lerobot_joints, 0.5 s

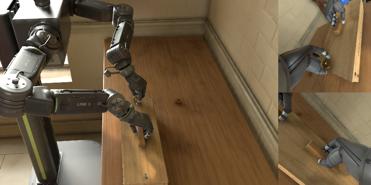R joints 51 101 -71 123 67 -35 30, 410 -412 109, 0 2 -100, 100 9 0, 17, tips 13 23 104, 18 53 105, 4 53 105, -10 52 103, -23 52 91. L joints 81 -8 -96 93 46 -69 69, 407 -225 109, 1 0 -100, -77 64 -1, 10, tips -3 -24 104, 28 -56 105, 5 -37 58, -8 -34 52, -18 -34 48. Torso joints 743. Base. Camera 349 -1167 893, 6 78 -62, 100 -7 0
{"right_j1.pos": 50.6, "right_j2.pos": 101.0, "right_j3.pos": -70.9, "right_j4.pos": 122.6, "right_j5.pos": 67.5, "right_j6.pos": -35.1, "right_j7.pos": 30.1, "right_grip.pos": 21, "right_thumb_x.pos": 13.0, "right_thumb_y.pos": 23.3, "right_thumb_z.pos": 104.4, "right_index_x.pos": 17.8, "right_index_y.pos": 52.7, "right_index_z.pos": 104.8, "right_middle_x.pos": 3.6, "right_middle_y.pos": 52.6, "right_middle_z.pos": 104.9, "right_ring_x.pos": -10.5, "right_ring_y.pos": 51.5, "right_ring_z.pos": 102.8, "right_little_x.pos": -22.6, "right_little_y.pos": 51.8, "right_little_z.pos": 91.2, "left_j1.pos": 81.3, "left_j2.pos": -7.9, "left_j3.pos": -96.3, "left_j4.pos": 92.7, "left_j5.pos": 46.2, "left_j6.pos": -69.3, "left_j7.pos": 69.3, "left_grip.pos": 12, "left_thumb_x.pos": -2.7, "left_thumb_y.pos": -24.3, "left_thumb_z.pos": 104.3, "left_index_x.pos": 28.0, "left_index_y.pos": -55.9, "left_index_z.pos": 105.3, "left_middle_x.pos": 5.1, "left_middle_y.pos": -37.5, "left_middle_z.pos": 58.4, "left_ring_x.pos": -7.8, "left_ring_y.pos": -34.2, "left_ring_z.pos": 52.5, "left_little_x.pos": -17.8, "left_little_y.pos": -33.9, "left_little_z.pos": 47.6, "t1.pos": 742.9, "forward.pos": 0.0, "left.pos": 0.0, "turn_left.pos": 0.0}

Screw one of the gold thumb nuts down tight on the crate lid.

{"right_j1.pos": 50.7, "right_j2.pos": 101.1, "right_j3.pos": -70.8, "right_j4.pos": 122.6, "right_j5.pos": 67.6, "right_j6.pos": -35.2, "right_j7.pos": 30.0, "right_grip.pos": 2, "right_thumb_x.pos": 13.3, "right_thumb_y.pos": 44.5, "right_thumb_z.pos": 96.7, "right_index_x.pos": 16.8, "right_index_y.pos": 38.2, "right_index_z.pos": 99.8, "right_middle_x.pos": 3.8, "right_middle_y.pos": 48.0, "right_middle_z.pos": 103.1, "right_ring_x.pos": -10.9, "right_ring_y.pos": 49.1, "right_ring_z.pos": 102.1, "right_little_x.pos": -22.6, "right_little_y.pos": 51.8, "right_little_z.pos": 91.2, "left_j1.pos": 81.3, "left_j2.pos": -7.8, "left_j3.pos": -96.3, "left_j4.pos": 92.7, "left_j5.pos": 46.2, "left_j6.pos": -69.3, "left_j7.pos": 69.3, "left_grip.pos": 10, "left_thumb_x.pos": 14.4, "left_thumb_y.pos": -27.3, "left_thumb_z.pos": 102.3, "left_index_x.pos": 13.3, "left_index_y.pos": -52.3, "left_index_z.pos": 104.5, "left_middle_x.pos": 5.0, "left_middle_y.pos": -37.2, "left_middle_z.pos": 58.1, "left_ring_x.pos": -7.8, "left_ring_y.pos": -34.2, "left_ring_z.pos": 52.5, "left_little_x.pos": -17.6, "left_little_y.pos": -33.9, "left_little_z.pos": 47.8, "t1.pos": 742.9, "forward.pos": -0.1, "left.pos": 0.1, "turn_left.pos": 0.0}
